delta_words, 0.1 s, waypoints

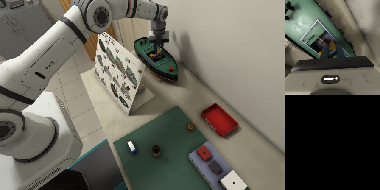R 44 569 715, -1 100 0, 100 1 -9, 24. Base. Camera 675, -8 82 57, 99 10 0

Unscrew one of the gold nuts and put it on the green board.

R right 0 ccw 32 close 10 B500500500
